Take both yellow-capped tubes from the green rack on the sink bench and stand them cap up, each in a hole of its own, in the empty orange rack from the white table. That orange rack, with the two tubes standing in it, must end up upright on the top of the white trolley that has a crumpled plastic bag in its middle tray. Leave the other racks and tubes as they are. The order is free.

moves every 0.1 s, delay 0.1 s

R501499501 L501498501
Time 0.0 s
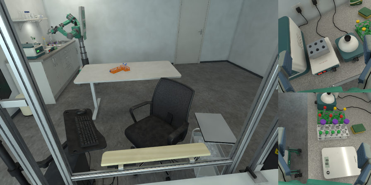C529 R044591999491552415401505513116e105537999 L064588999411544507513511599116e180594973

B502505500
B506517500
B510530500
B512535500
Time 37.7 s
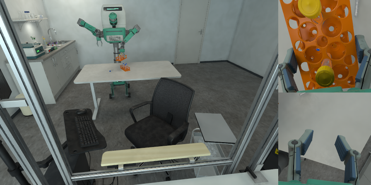C529 R340618858509595470403501474044e265534910 L427660836485593465408500538097e490560893

L541481530500487499500e529481522
L540481529500487499500e530483524
L538482528501488500500e529486525
L535484525501489500500e526489524
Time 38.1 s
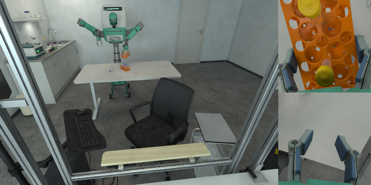C529 R340618858509595470403501474044e265534910 L444652848492593463402500520097e504551904

L527487519500491499500
L518491513500494499500
L509496507
hold
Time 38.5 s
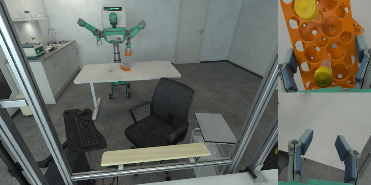C529 R340618858508595470403500474044e265534910 L454647855496593462400500510097e513547913

hold
hold
hold
hold
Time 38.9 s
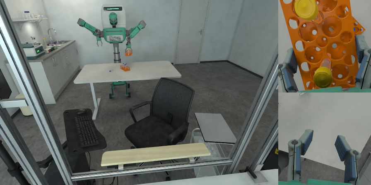C529 R340618858508595470403500474044e265534910 L454648855497593463400500509097e513547913

hold
L499498501
hold
hold
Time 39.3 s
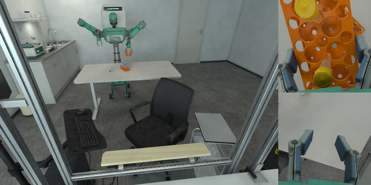C529 R340618858508595470403500474044e265534910 L454647855497593463400500509097e513547913

hold
B500501500
B499504499
B497508499
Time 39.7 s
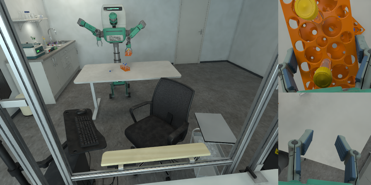C529 R340618858508595470403500474044e265534910 L454647855497593463400501509097e513547913

R502498502 B496511498
B495515497
B493519497
B492523496
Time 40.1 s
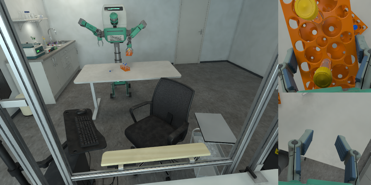C529 R344618861508595470403501475044e270534912 L458647857497593463400501510097e517547914

B491526495
B489530494
B488533494
B487537494
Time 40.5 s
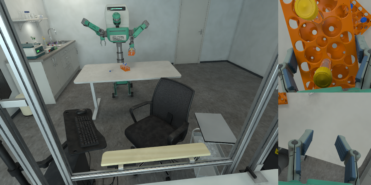C529 R354618867508595470403500476044e280534919 L468647861496593463401501511097e527547918

B486540493
B485543492
B484546491
B482549491
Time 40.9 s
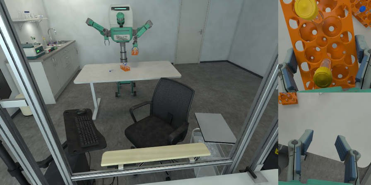C529 R369618875507595469402501479044e295534928 L483647867495593463401501514097e543547922

B481552491
B481555490
B481557490
B479560489
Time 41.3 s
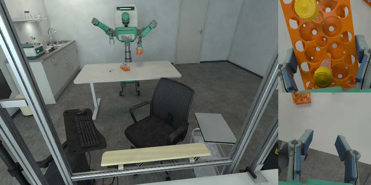C529 R388618886506595469402500481044e315534941 L502647874494593463401501517097e563547927

B478562489
B478563489
B478565488
B477567488
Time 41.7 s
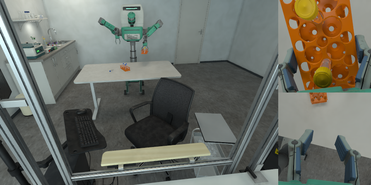C529 R412618897505595469401500485044e340534954 L525647882493593463402500520097e587547933

B476568488
B476569487
B476571487
B475572487
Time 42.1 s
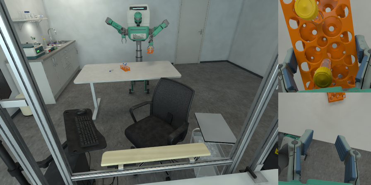C529 R434618907504595469401500488044e367534969 L546647888492593464403500523097e613547938

B475572487
B475572487
B475573487
B474573487
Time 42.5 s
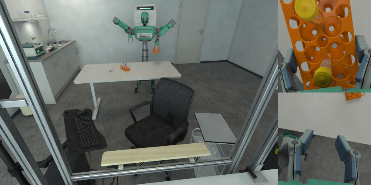C529 R465618920503595469400500492044e397534983 L577647896490593464404500527097e642547942

B475572487
B475571487
B475571487
B476570487
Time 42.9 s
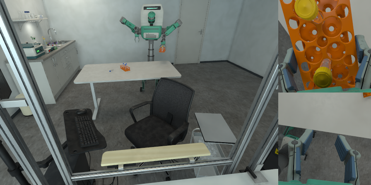C529 R493618930502595469400500496044e428534996 L604647902489593464405500531097e670547945

B477569487
B476568488
B477566488
B477565488
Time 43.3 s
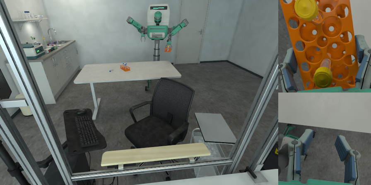C529 R520618939500595469400500500044e458534999 L630647906487593465406500535097e698547947

B478563489
B479561489
B480558489
B480556490
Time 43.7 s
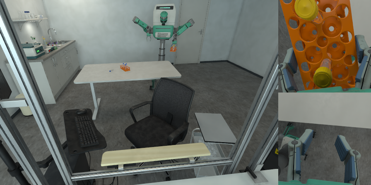C529 R545618946499595469400500504044e485534999 L653647910486593465407500538097e724547948

B481553491
B482551491
B483548491
B484545492
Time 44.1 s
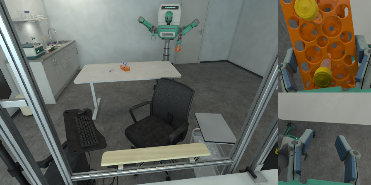C529 R567618951498595469400500506044e509534999 L674647912485593466409500540097e745547948

B486542492
B487539493
B487535494
B488532494
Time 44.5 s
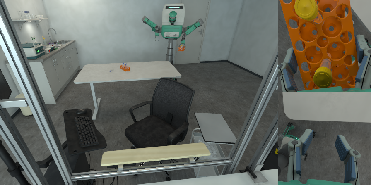C529 R584618954497595469400500509044e528534999 L690648913484593466409500542097e762547948

B490529495
B492525495
B493521496
B494517497
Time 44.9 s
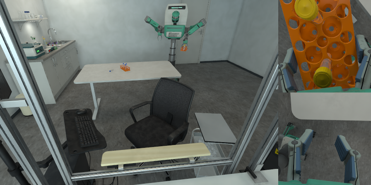C529 R595618957497595469401500510044e541534999 L700647913484593466410500544097e774547947

B495513498
B496509498
B498506499
hold
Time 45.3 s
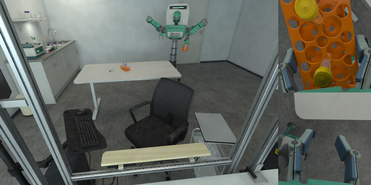C529 R599618958497595469401500511044e547534999 L704648914483593466410500544097e780547947

hold
hold
hold
hold
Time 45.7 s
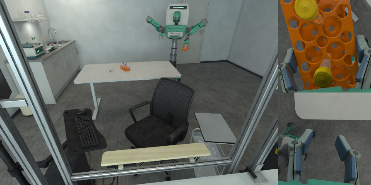C529 R599618958497595469401500511044e548534999 L705648914484593466410500544097e780547947

hold
hold
B501500500
B503502500
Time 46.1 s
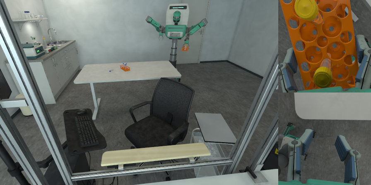C529 R599618958497595469401500511044e548534999 L705647914484593466410500544097e780547947

B506503499
B509505498
B512507498
B514509498
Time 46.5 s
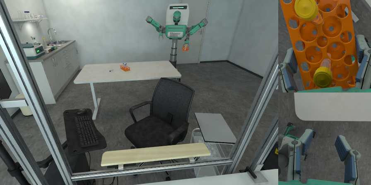C529 R599618955497595469401501511044e549534999 L704647911484593466411501545097e781547944

B517510497
B521512497
B524514496
B526515496
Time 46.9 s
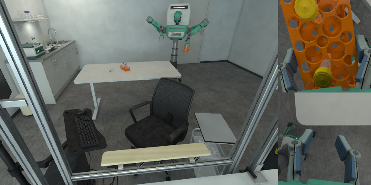C529 R601618947497595469401500512044e551534999 L706647902483593466411501545097e782547935

B528516496
B531518495
B534520494
B537521494
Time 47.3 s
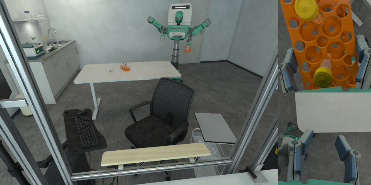C529 R603618936496595469401500513044e554534999 L707647889483593467411501547097e784547920

B539522494
B541524494
B544526493
B546527493
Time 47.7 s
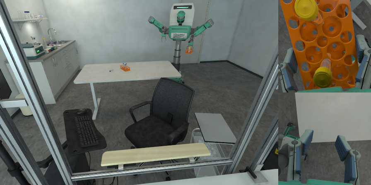C529 R606618916496595469401501515044e557534995 L709647867482593467412501548097e786547900

B548528493
B550529492
B552530491
B554530492
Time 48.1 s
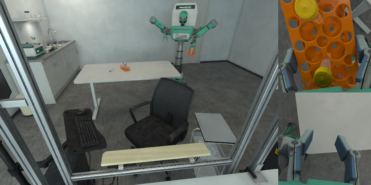C529 R608618894495595469402500518044e562534975 L710647843481593467414500550097e788547874

B556532492
B558533491
B558534490
B560534490
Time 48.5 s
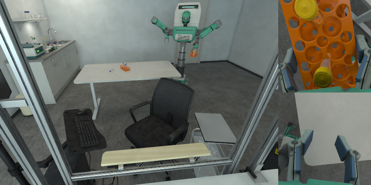C529 R610618869494595469402500520044e566534951 L711647815481593468415501553097e790547845

B561535491
B563536491
B564537490
B564537490
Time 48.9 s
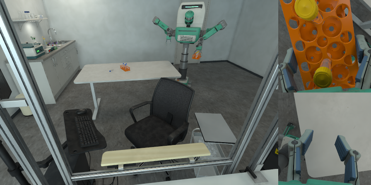C529 R612618841493595469403500523044e570534925 L711647784480593468417501555097e791547812

B565537490
B566538489
B566538489
B567538490
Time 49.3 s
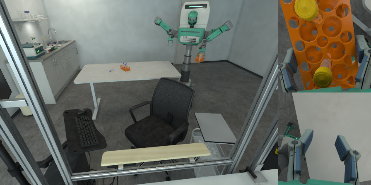C529 R614618815492595470403500526044e574534897 L711647756479593469418500557097e791547777

B568538490
B568539489
B567539489
B567538490
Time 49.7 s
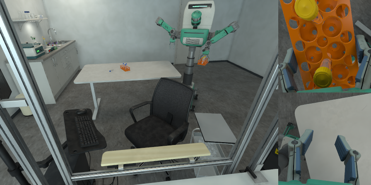C529 R614618781491595470404500529044e577534868 L709647718478593470420500560097e790547741

B567538490
B566538489
B565538489
B565537490
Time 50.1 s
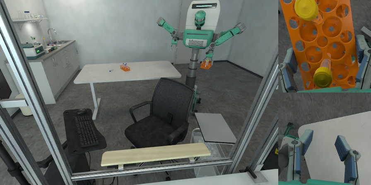C529 R613618751490595470405500532044e579534839 L706648686477593471422500563097e788547706

B564537490
B563536490
B562536490
B562535491
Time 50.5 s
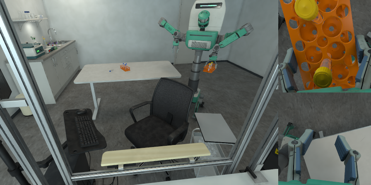C529 R611618723489595471406500535044e580534812 L702647654476593471424500565097e784547672

B560534491
B558533491
B556533491
B555532491
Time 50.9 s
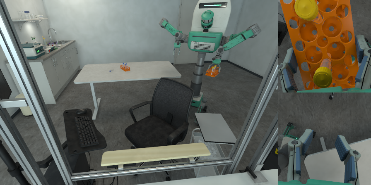C529 R609618696489595471407500537044e580534786 L698648625475593472426500567097e780547640

B554531492
B552530492
B549528492
B547527492
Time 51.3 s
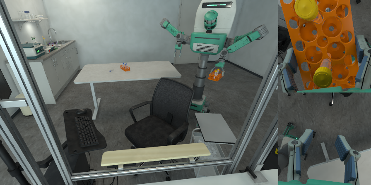C529 R607618675488595471408500540044e580534762 L694648602475593473427500569097e776547612

B546526493
B544525493
B541524494
B538522494
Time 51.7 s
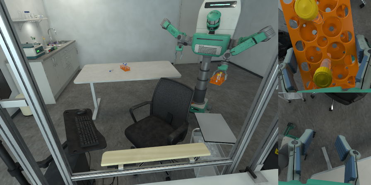C529 R603618652487595471409500542044e579534742 L689648577474593473429500571097e772547587

B535521494
B533519495
B531518495
B528516496
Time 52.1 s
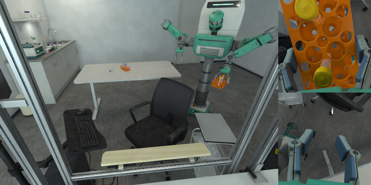C529 R601618637487595472410500543044e578534727 L686647560473593474430500572097e768547568

B525515496
B522513496
B520511497
B517510498
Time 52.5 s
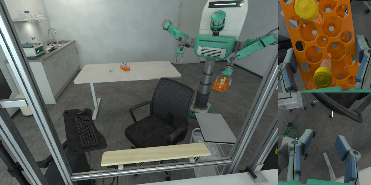C529 R599618626486595472410500544044e577534715 L683648548473593474431500573097e765547555

B514508498
B511506498
B508504499
B505503499
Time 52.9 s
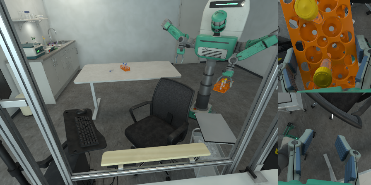C529 R598618620486595472411500545044e576534709 L681648542473593474432500573097e764547547

hold
hold
hold
L498507499500498500500
